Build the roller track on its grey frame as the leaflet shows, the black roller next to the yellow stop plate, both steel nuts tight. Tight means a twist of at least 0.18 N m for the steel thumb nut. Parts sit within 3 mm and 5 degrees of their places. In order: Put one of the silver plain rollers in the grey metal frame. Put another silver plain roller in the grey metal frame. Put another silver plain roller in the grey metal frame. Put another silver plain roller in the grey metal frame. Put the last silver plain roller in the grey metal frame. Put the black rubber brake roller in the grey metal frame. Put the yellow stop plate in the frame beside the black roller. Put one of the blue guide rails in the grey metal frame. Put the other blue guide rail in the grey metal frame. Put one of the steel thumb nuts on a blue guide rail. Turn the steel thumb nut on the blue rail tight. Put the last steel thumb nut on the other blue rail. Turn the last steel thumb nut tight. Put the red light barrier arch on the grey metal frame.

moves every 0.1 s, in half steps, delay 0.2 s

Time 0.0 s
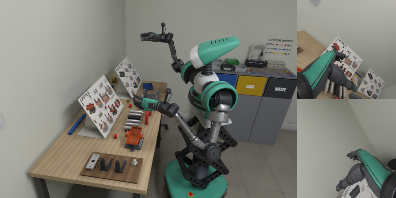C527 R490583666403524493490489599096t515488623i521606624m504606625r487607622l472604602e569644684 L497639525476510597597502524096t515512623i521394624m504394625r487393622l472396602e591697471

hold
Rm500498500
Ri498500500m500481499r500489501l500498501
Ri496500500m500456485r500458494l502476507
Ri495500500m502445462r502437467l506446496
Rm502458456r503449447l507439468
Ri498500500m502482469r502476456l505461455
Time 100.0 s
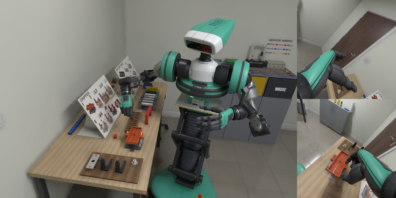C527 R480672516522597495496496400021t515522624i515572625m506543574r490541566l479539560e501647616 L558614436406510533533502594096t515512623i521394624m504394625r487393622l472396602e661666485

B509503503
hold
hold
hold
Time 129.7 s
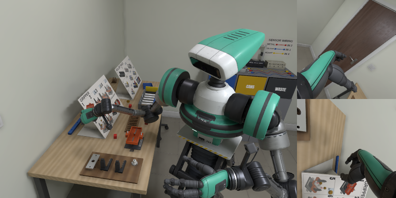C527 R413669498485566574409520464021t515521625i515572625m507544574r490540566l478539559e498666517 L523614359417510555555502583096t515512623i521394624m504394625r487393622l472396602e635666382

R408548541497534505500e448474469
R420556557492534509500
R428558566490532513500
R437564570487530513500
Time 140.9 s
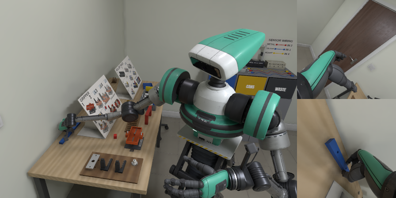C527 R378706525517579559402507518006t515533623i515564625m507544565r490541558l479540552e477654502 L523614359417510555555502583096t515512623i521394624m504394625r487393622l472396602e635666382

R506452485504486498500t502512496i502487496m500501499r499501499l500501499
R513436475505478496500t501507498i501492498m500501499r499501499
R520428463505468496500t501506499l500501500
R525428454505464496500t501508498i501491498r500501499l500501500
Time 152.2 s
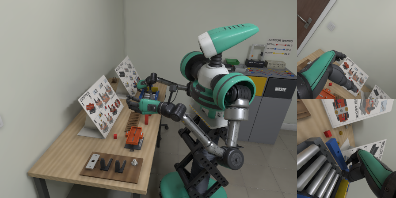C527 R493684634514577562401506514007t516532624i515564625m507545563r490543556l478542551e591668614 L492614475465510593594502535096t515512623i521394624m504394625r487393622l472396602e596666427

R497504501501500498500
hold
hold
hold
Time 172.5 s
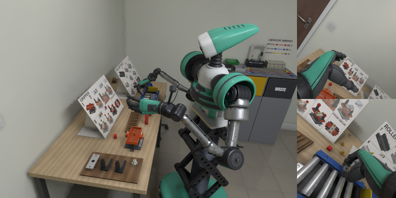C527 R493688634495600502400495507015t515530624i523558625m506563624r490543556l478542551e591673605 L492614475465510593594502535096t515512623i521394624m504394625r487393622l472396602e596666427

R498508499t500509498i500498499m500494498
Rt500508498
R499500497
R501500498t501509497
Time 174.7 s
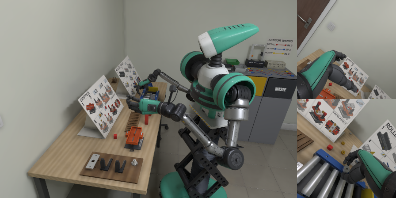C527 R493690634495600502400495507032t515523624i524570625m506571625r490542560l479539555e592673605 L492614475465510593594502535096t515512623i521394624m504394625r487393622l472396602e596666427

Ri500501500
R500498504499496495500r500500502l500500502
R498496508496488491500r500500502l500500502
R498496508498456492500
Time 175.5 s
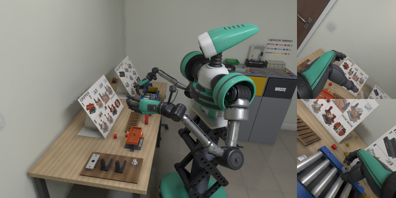C527 R493689635500600500404500471034t515522624i524571625m506571625r490540566l478539559e586667616 L492614475465510593594502535096t515512623i521394624m504394625r487393622l472396602e596666427

R500498500497390501500t500503500i500497500m500497500
R500498500500390500500t500509500i500491500m500492500e432438564
R499496502500398500500t500502500i500499500m500499500e438424565
R499498502500434500500t500508498i499497499m500497499r500500499
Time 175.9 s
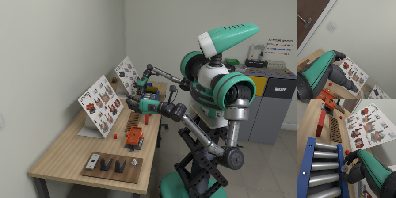C527 R493689635500600500449500414031t515524624i524570626m506570625r490540566l478539559e575657629 L492614475465510593594502535096t515512623i521394624m504394625r487393622l472396602e597666428

R500498500498472499500t501514496i499496498m500496498r500500497l501500497
R501500498t502521494i499489498m499490497
Ri499491498r500500497
Rr500500497l501501498
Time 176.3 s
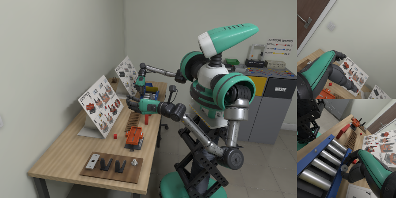C527 R492689636500600500486500401020t515529624i523564624m506564624r490541564l479539558e570649635 L492614475465510593594502535096t515512623i521394624m504394625r487393622l472396602e596666427

Rm500495498l501501498
Rr500500497l500500498
R500500496500526500500r500500497l500500498
R500500496500570500500l500500498
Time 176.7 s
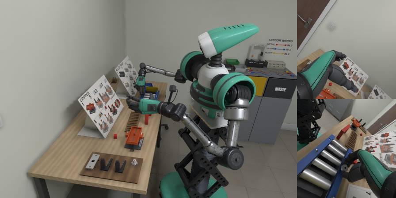C527 R493689636500600500486500401017t515530624i524563625m505562624r490540561l479540555e570649635 L492614475465510593594502535096t515512623i521394624m504394625r487393622l472396602e596666427

R499500497500606500500t502519494r500501497l500501498e582550460
R501500498500620500500
R499500497500624500500
R499500497502624501500i499493498r499501499l500501499
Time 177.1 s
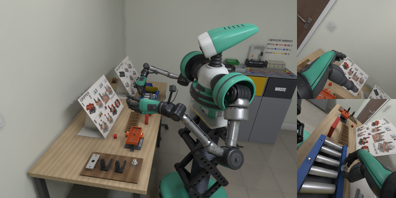C527 R493689636501600500441500419017t514530624i524563625m506562623r490541558l479540552e582657629 L493614475465510593594502535096t515512623i521394624m504394625r487393622l472396602e596666427

R499500497502624501500
R499500497502622501500e531546428
R498500496500622500500t505518494r500501499
R497500498500624500500
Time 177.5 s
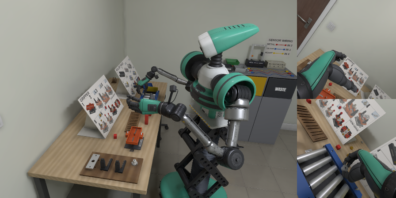C527 R493689636501600500401501488017t513531624i524563625m506562624r490542557l478542551e593666616 L493614475465510593594502535096t515512623i521394624m504394625r487393622l472396602e596666427

R497498498502624501500
R497498498502624501500
R498498496502624501500
R498498496501624498500
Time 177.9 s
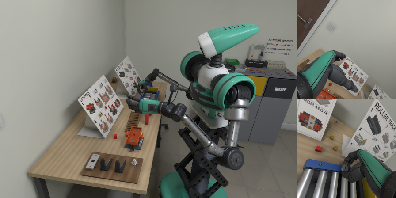C527 R493689636500600499424501565017t514531624i524563625m506563624r490543556l478542551e586674603 L493614475465510593594502535096t515512623i521394624m504394625r487393622l472396602e596666427

R498498496503598499500t506517494i498491497
R497498498503554499500
hold
hold
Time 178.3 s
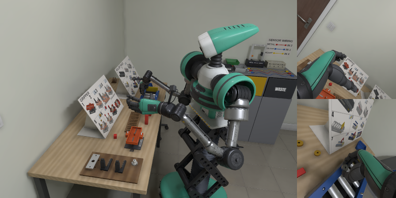C527 R493689636500600500487500599017t514532623i524564625m505564624r490543556l478542551e572678595 L492614475465510593594502535096t515512623i521394624m504394625r487393622l472396602e596666427

R498498499
Rt503512497i498492498m500495499
R498498499499498502500t501504499i499497499m500498499
R498498499499490502500t500499500i500501500m500501500
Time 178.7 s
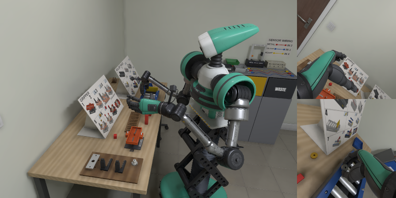C527 R493689636501600500490500599017t515532623i524564625m505564624r490543556l478542551e571678595 L493614475465510593594502535096t515512623i521394624m504394625r487393622l472396602e596666427

R498500499499456502500t500499500
R497500501499418502500t500498500i500502500m500502500e574490532
R499500502499394502500t500498500i500502500m500502500
R502498501499386502500t500494500i500505500m500504500r500499501l500499501
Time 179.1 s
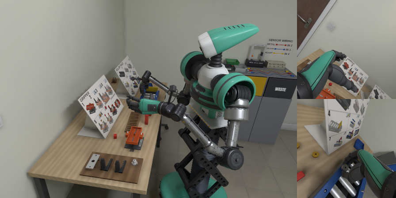C527 R493689635501600500471500596020t514530624i524566625m505565624r490543556l478542551e578677598 L492614475465510593594502535096t515512623i521394624m504394625r487393622l472396602e596666427

R503498502499384502500t500493500m501505500r500497503
R502498504498384503500r500498506l500498505
R501498503498384503500m501502501l500499504
R501498503498386503500l501498504
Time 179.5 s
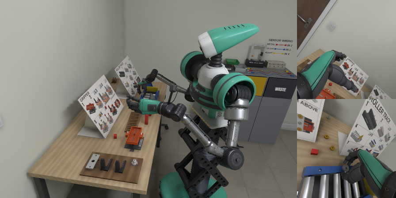C527 R492689635502600500412501547031t514524624i524570625m506570624r490540558l478541552e592670609 L492614475465510593594502535096t515512623i521394624m504394625r487393622l472396602e596666427

R501498503498386503500r500500502l501499503
R499498502496384502500r500500502
R499498502497384501500r500500502e443458561
R499498502497384501500t501502501i500498500m500497500r500500503l500501502
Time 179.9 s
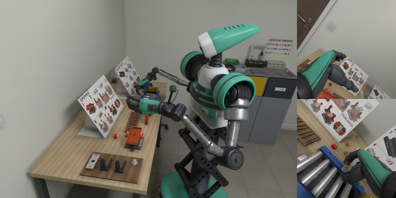C527 R493689635501600501405501470034t514522624i524571625m506572625r490540563l479538557e591661624 L492614475465510593594502535096t515512623i521394624m504394625r487393622l472396602e596666427

R499498502497384501500t501507501i500493500m500492500
R500498500497384501500t500506501i500495501m500495500
R500498500499384502500t500506499i500498500m500497499r500500499
R500498500500390500500t501512497i499496499m500495498r500500497l500500498e417430537
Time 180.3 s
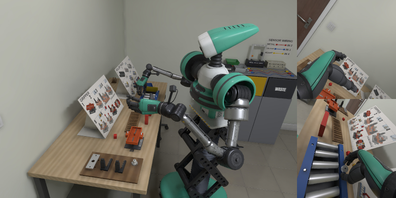C527 R492689635500600500456500410026t515526625i524567625m506567625r490540566l479539559e576651634 L492614475465510593594502535096t515512623i521394624m504394625r487393622l472396602e596666427

R499498502500428500500t501519494i499492497m500492497l501500497
R499498502499478497500t500519494r500500497
R499498497500540500500t499519494i499492498m499493498r500500497l501501498
R500498496500586500500l501500498
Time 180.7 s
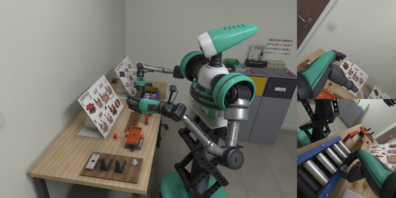C527 R493690636500600500515500401018t518530624i523563624m507562624r490540563l479539557e565642639 L492614475465510593594502535096t515512623i521394624m504394625r487393622l472396602e596666428

R501498498500612500500r500500497l500500498
R500498500501618498500t500519494l500500498
R498498499501620498500i499495498m500493497r500501497l500500498
R498498499501620498500
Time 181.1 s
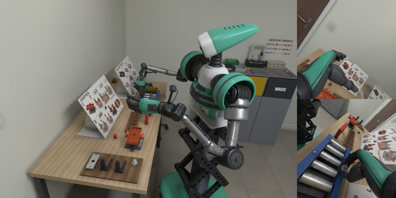C527 R493689636500600500460500408017t516530624i523562625m506562624r490540560l479540555e579652634 L493614475465510593594502535096t515512623i521394624m504394625r487393622l472396602e596666427

R498498499500620500500t502519494r500501498l500501498
R500498500502618501500
R500498500502618501500
R498498499502620501500r499501499l500501499
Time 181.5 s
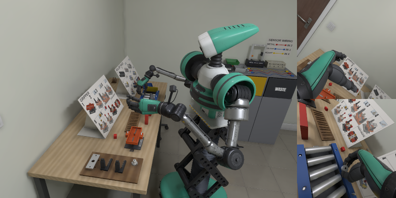C527 R493689635501600499406501465017t515529624i523562624m506562624r490541557l479540552e594660623 L492614475465510593594502535096t515512623i521394624m504394625r487393622l472396602e596666427

R498498499502620501500e490550436
R498498499502620501500
R498498499500620500500t503518494i499494498m500492497r500502499
R498498499500620500500
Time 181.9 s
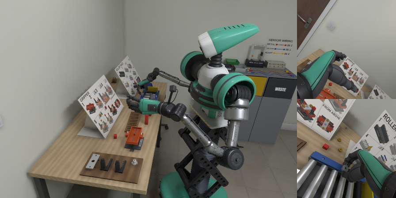C527 R493690635500600500409500542017t515530624i523562624m506563624r490542556l478542551e593669612 L492614475465510593594502535096t515512623i521394624m504394625r487393622l472396602e596666427

R499498497501620498500
R499496497503612499500
R498496496503574499500e432508478
R499496497501534498500
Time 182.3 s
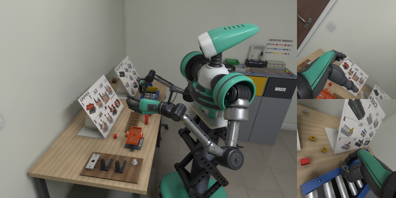C527 R493690636500600499467501594017t516531624i523563624m506563624r490543556l478542551e577676601 L492614475465510593594502535096t515512623i521394624m504394625r487393622l472396602e596666427

Rt503516495i499492498m500490496
hold
hold
R499498497501500503500t501508498i500496499m500495498
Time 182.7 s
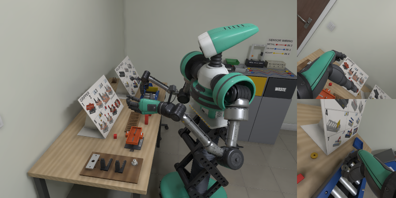C527 R493690636501600500489500599017t516531624i523563625m506564625r490543556l478542551e573676601 L492614475465510593594502535096t515512623i521394624m504394625r487393622l472396602e596666427

R499498497501490503500t499500500i500500499m499500500
R498498499499456502500t500499500i500501500m500501500
R498498499499418502500t500498500i500502500m500502500
R502498501499394502500t500498500i500502500m500502500
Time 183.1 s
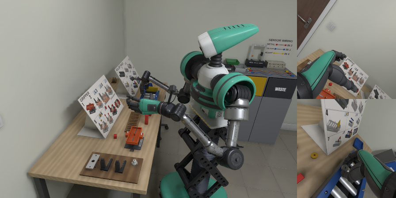C527 R493690635500600500484500599019t516530624i524564625m506565625r490543556l478542551e576675602 L492614475465510593594502535096t515512623i521394624m504394625r487393622l472396602e596666427

R503498502499386502500t500497500i500503500m500502500e590466549
R501498503499384502500t499494500i500505500m500505500r500498504l501498502
R501498503498384503500m500504500r500499503l501498503
R501498503498386503500r500498507l500498505
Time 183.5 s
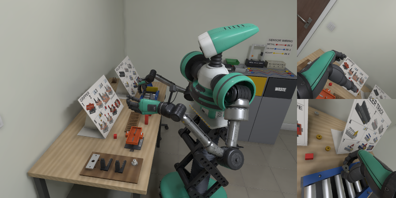C527 R493690635501600500422501563025t516527624i523567625m506567625r490543556l478542551e592669611 L493614475465510593594502535096t515512623i521394624m504394625r487393622l472396602e596666427

R501498503498386503500r500500504
R501498503498386503500t499499500r500500504
R501498503498384503500r500500502l501500502e462458556
R499498502499384502500r500500502
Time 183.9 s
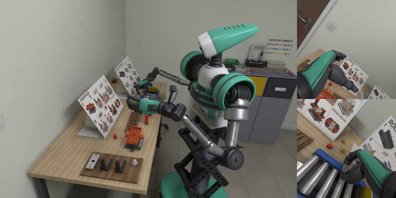C527 R493690635501600500401501489033t516523624i523570625m506571625r490541562l478539556e595659624 L492614475465510593594502535096t515512623i521394624m504394625r487393622l472396602e596666427

R497498501497384501500t500502500i500499500m500498500r500499503l501500503
R499498502497384501500t500508500i500494500m500492500
R500498500497384501500t500503500i500497501m500498500
R500498500500384500500t500505499i500499500m500498499r500500499l500500499
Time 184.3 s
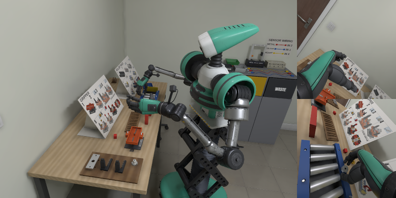C527 R492690635500600500439500421032t515523624i523570625m506570625r490541565l479539559e581650634 L492614475465510593594502535096t515512623i521394624m504394625r487393622l472396602e597666427

R500498500500390500500t501511497i499498499m500498498r500500497l500500497
R501498503500428500500t501518495i499494498m500493498
R500498500498476499500t501517495m500494498r500500497l501500497
R501498498499538497500t500517495i500494499m500494499r500500497
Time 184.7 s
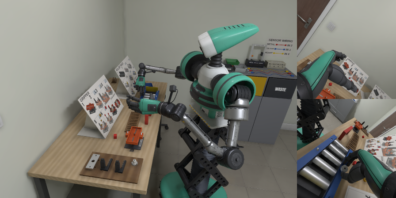C527 R493689635499600500510500401023t517528624i523566624m506565624r490540564l479539558e565640640 L492614475465510593594502535096t515512623i521394624m504394625r487393622l472396602e597666428

R500498496501586498500i500493498l501501498
R502498497501614498500t500517495r500500497l500500498
R501498498500620500500t501518494m500495498l500500498
R501498498500620500500t503519494i499495499r500500497l500500498
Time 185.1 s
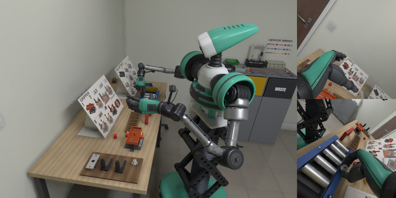C527 R492689636500600500479500402018t516530624i524563624m506562624r490540561l479540555e575647637 L492614475465510593594502535096t515512623i521394624m504394625r487393622l472396602e596666428

R499498497503620499500r500501497l500501498
R499498497501618498500t504518494
R499498497500618500500t505518494l500501499
R499500497502620501500r499501499l500501499
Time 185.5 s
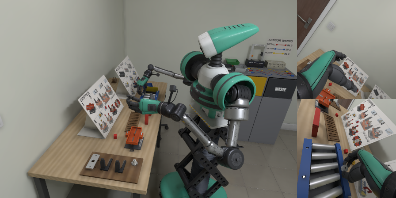C527 R493689636501600500415501447017t514530624i524563624m506562624r490541558l479540552e592656628 L492614475465510593594502535096t515512623i521394624m504394625r487393622l472396602e596666427

R499498497502620501500
R499498497502620501500
R498498496502620501500t505517495i498493498m500494498r500502499
R497498498502620501500
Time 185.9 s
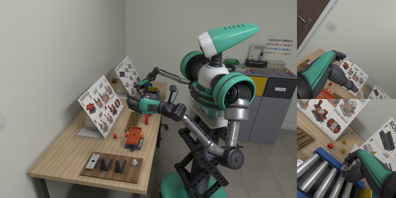C527 R493690636501600500403501523017t515531623i524563624m506563624r490542557l478541551e596664617 L493614475465510593594502535096t515512623i521394624m504394625r487393622l472396602e596666427

R497498498500618500500
R497498498500618500500
R496498495503612499500
R496498495503576499500
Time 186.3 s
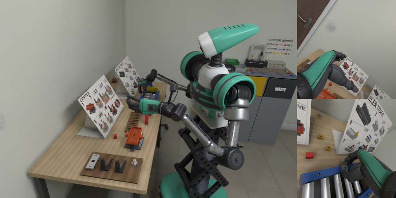C527 R493690636500600499449501586017t516531624i523564625m506563624r490543556l478541551e583673607 L493614475465510593594502535096t515512623i521394624m504394625r487393622l472396602e596666427

hold
R498498499500508500500t505516495m500492497
hold
hold
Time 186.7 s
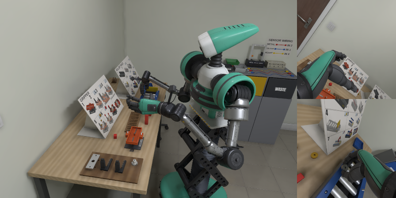C527 R493690636500600500489500599017t516532624i523564625m506564624r490543556l478541551e574675603 L492614475465510593594502535096t515512623i521394624m504394625r487393622l472396602e596666427

R497498498499500502500t502508498i499496499m500496499
R497498498499490502500t499500500i500499500m500501500
R497498501499456502500t500499500i500501500e543492521
R497500501501418503500t500499500i500502500m500502500
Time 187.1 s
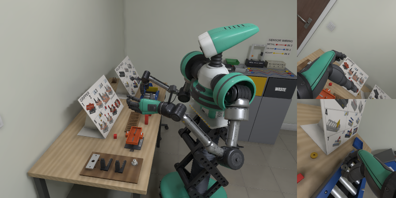C527 R493689636501600499489501599018t516531624i523565625m506564624r490543556l478541551e574675604 L493614475465510593594502535096t515512623i521394624m504394625r487393622l472396602e596666427

R500500500501394503500t500498500i500502500
R502498501499386502500t500498500i500503500m500502500
R502498504499384502500t499493500i500504500m500505500r500498503l500500502
R501498503498384503500t499493500m500506500r500499503l500499503
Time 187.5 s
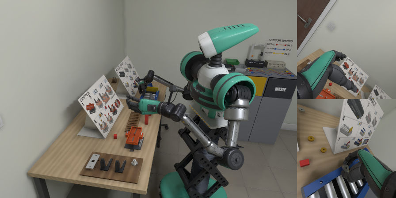C527 R492690635501600500437501577023t516529624i523567625m506566625r490543556l478541551e590670611 L492614475465510593594502535096t515512623i521394624m504394625r487393622l472396602e596666427

R501498503498386503500t499495500m500503500r500498506l501498506
R501498503498386503500r500499504
R500498504498386503500i500501500l500500503
R500498504498384503500r500500502l500500502
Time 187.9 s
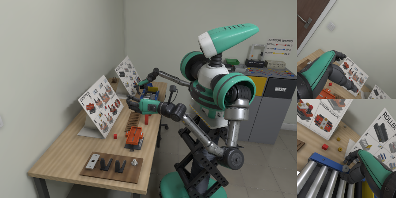C527 R493690635501600500400501509034t515522624i523570625m506572625r490541561l479540555e597659623 L492614475465510593594502535096t515512623i521394624m504394625r487393622l472396602e596666427

R499498502499384502500r500500502l500500502
R500498500497384501500t500502500i500498500m500499500r500499504l501499502
R500498500497384501500t500508500i500493500m500493500
R499498502498384499500t500503500i500497500m500498500
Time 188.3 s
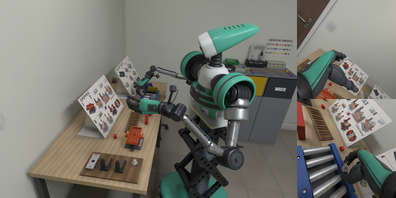C527 R492690635500600501424500435034t515522624i523571625m506571625r490541564l478539559e587650634 L492614475465510593594502535096t515512623i521394624m504394625r487393622l472396602e596666427

R499498502500384500500t500506499m500498500r500500499
R499498502500390500500t501511497i500497499m500497499r500500497l500500498
R500498500498428499500t501519494i499493498m500493497l501500497
R500498500498478499500t501517495i499493498r500500497
